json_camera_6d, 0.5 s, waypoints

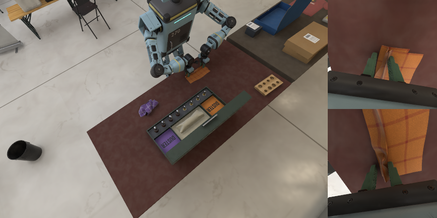R 232 -336 1516, 9 45 89, 56 72 -42, 26. L 383 -434 1550, 9 45 89, 56 72 -42, 26. Base. Camera 2036, -9 -45 -89
{"right": {"position": [0.232, -0.336, 1.516], "rotation": [0.824, -0.536, 0.185, 0.560, 0.716, -0.418], "gripper": 0.026}, "left": {"position": [0.383, -0.434, 1.550], "rotation": [0.824, -0.535, 0.188, 0.560, 0.717, -0.415], "gripper": 0.026}, "base": [0.000, 0.000, 0.000]}

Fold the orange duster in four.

{"right": {"position": [0.205, -0.372, 1.530], "rotation": [0.824, -0.534, 0.188, 0.559, 0.717, -0.417], "gripper": 0.030}, "left": {"position": [0.357, -0.470, 1.564], "rotation": [0.823, -0.536, 0.186, 0.560, 0.717, -0.415], "gripper": 0.030}, "base": [0.000, 0.000, 0.000]}
